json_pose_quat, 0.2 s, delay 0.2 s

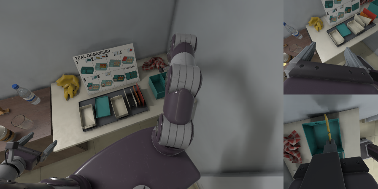R 403 -547 153, -5 -30 -95, -99 17 0, 2. L 335 272 304, 66 -42 -63, -69 -67 -27, 94. Base. Head -30 59. Camera 0 -34 920, 44 -26 -86, -50 -87 0
{"right": {"position": [0.403, -0.547, 0.153], "rotation": [0.116, 0.636, -0.757, 0.099], "gripper": 0.002}, "left": {"position": [0.335, 0.272, 0.304], "rotation": [0.046, 0.807, -0.404, 0.429], "gripper": 0.094}, "base": [0.000, 0.000, 0.000], "head": [-0.524, 1.031]}

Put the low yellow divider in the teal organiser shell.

{"right": {"position": [0.409, -0.548, 0.124], "rotation": [0.119, 0.635, -0.756, 0.104], "gripper": 0.000}, "left": {"rotation": [0.046, 0.807, -0.403, 0.429]}}
